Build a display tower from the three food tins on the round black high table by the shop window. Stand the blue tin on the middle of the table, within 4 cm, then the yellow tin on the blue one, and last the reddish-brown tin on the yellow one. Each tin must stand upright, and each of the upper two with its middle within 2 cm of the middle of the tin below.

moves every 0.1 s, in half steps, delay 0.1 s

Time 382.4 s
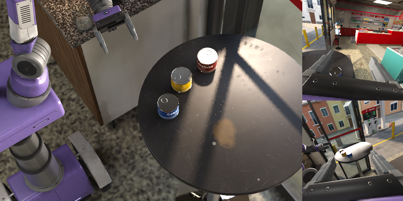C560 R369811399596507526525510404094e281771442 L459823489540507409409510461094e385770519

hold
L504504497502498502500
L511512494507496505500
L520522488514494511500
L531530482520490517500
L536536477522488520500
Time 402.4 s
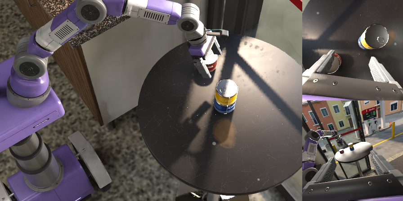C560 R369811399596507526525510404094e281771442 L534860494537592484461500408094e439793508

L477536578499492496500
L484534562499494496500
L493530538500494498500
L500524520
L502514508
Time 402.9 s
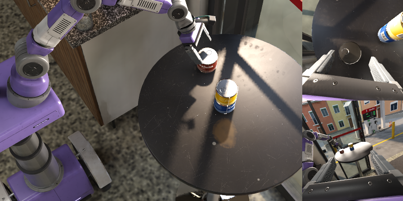C560 R369811399596507526525510404094e281771442 L529870513542590486468500405094e435791516

hold
L500500500
hold
L500502500
L504512497
L509526494e512514508
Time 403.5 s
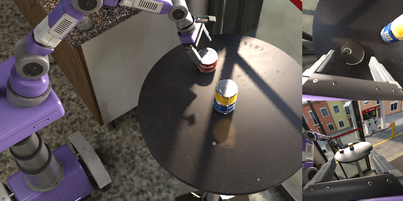C560 R369811399596507526525510404094e281771442 L529872514541590486469500405094e435792516

L517538493
L519546494500498498500
L517538493
L509524496500500500500
L504510499
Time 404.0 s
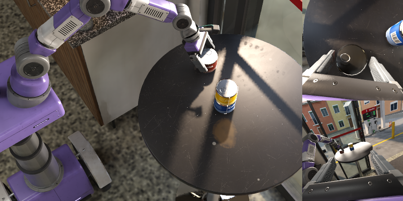C560 R370811399596507526525510404094e281771442 L533882512542590486469500405094e440797516

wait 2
L500500500500500500460
L500500500500500500460
L500500500500500500460
hold
L500500500500500500460
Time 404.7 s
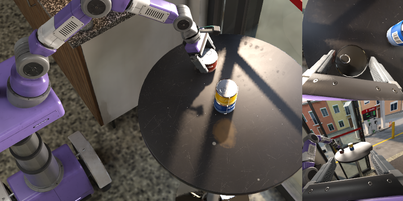C560 R369811399596507526525510404094e281771442 L533882512542590487469500405078e441798516

L500500500500500500460
L500500500500500500490
L500500500500500500490
L500500500500500500490
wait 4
L500484500
L502464498
L504436491500504498500
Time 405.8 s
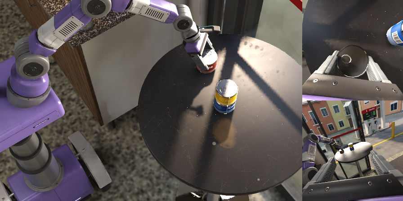C560 R370811399596507526525510404094e281771442 L533880512542590487469500405073e440797516

L503418483500506500500
L508408470500508500500
L514412458500508500500
L519422443500508500500
L523432432500506500500
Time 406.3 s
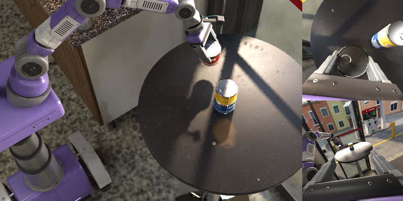C560 R369811399596507526525510404094e281771442 L535860506541590484464500407073e438793513

L525444422500506500500
L526458415500508500500
L529474409498508498500
L531488410498508498500
L525504422500506500500
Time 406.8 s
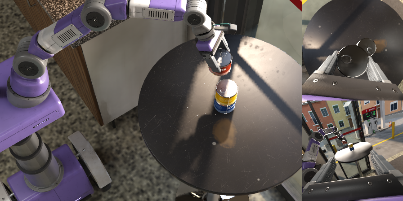C560 R369811399596507526525510404094e281771442 L543846481539590480457499410073e447802499

L521516439500504500500
L513520461500504498500
L505518483
L501510496
hold
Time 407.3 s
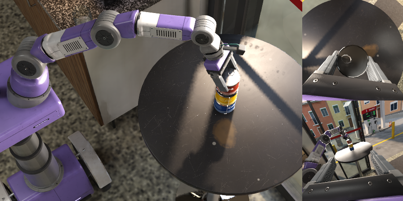C560 R369811399596507526525510404094e281771442 L547851469539590479454500411073e451808493

L500498500
hold
hold
hold
L498500500
L500504500
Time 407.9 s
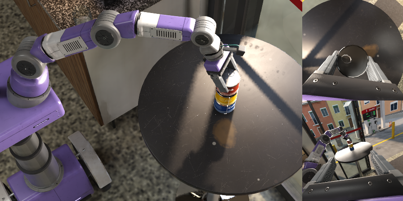C560 R369811399596507526525510404094e281771442 L547851469539590479454500411073e451808493

L500506500
L500508500
L498506500
L498506500
L500504500
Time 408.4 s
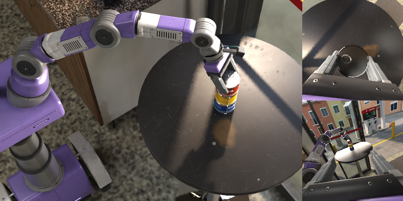C560 R369811399596507526525510404094e281771442 L547853469539590479454500411073e450808494

L500506500
L500510500
L500500500
hold
hold
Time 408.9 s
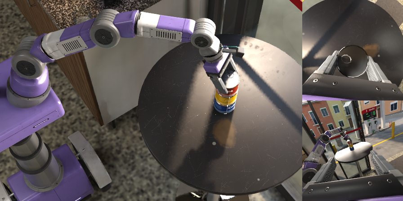C560 R369811399596507526525510404094e281771442 L547853469539590479454500411073e450808494

hold
hold
hold
L500500500500500500521
hold
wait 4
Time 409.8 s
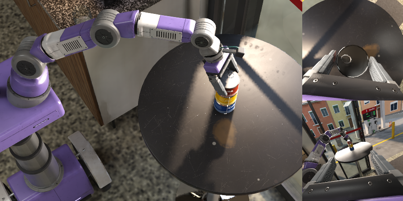C560 R369811399596507526525510404094e281771442 L547853469539590479454500411094e450808494

L500498500
L494486503
L485470507
L470448512
L453430519
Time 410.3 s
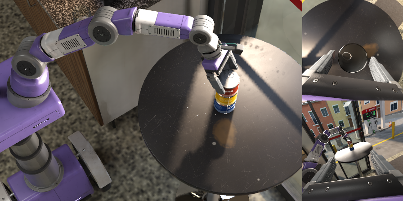C560 R370811399596507526525510404094e281771442 L545849470539590479454500411094e449805495

L433428523
L421436522
L422452519
L432466515
L449480512
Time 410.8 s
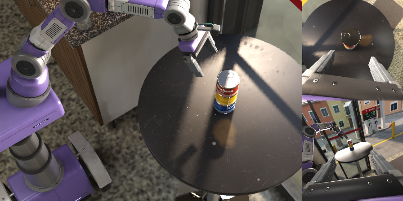C560 R369811399596507526525510404094e281771442 L524831476540589480454500411094e428782503

L467488507
L484496503
hold
L500500500
L500500500
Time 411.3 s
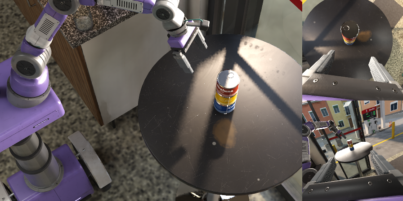C560 R369811399596507526525510404094e281771442 L519830477539590480454500411094e423779505

hold
hold
hold
hold
hold
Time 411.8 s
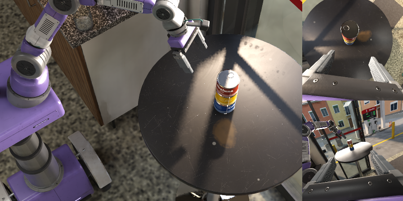C560 R369811399596507526525510404094e281771442 L519830477539590480454500411094e423779505

done
